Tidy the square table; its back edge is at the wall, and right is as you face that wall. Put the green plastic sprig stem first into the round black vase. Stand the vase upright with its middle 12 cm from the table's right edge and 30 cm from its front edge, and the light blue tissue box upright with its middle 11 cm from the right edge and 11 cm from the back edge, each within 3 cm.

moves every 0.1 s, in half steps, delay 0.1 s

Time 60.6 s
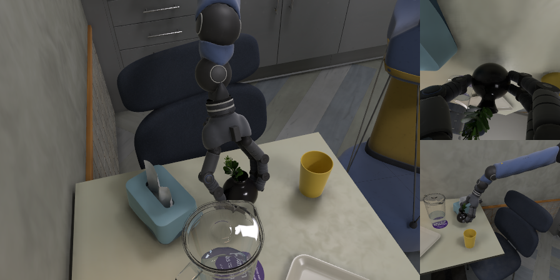C544 R512662376518587454585509551072t500452677i515546678m485548678e506545518

R500498527
R497498528
R497498528
R494498528
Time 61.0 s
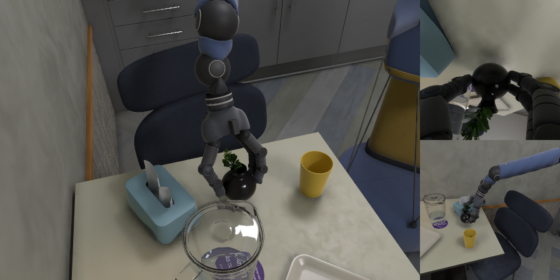C544 R512662381519587455585509551072t500452677i515546678m485548678e505546523

R494498528
R497498528
R497498528
R497498528
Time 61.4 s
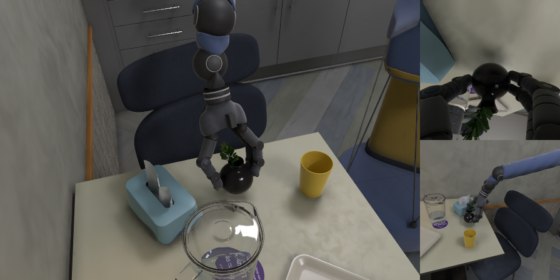C544 R510663387519587454585509552072t500452677i515546678m485548678e505548529

R497500528
R497500525
R496504522
R500508517
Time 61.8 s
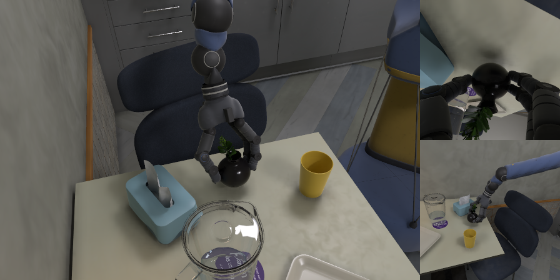C544 R509663393519587454585509551072t500452677i515546678m485548678e504549535

R502512511
R501512506
R500508503
R502504501
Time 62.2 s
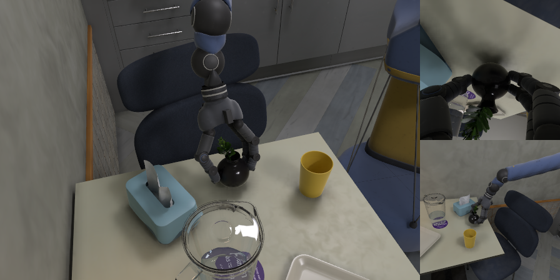C544 R509667395519587455585509552072t500452677i515546678m485548678e504551537

hold
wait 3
R502498501
hold
R503498502
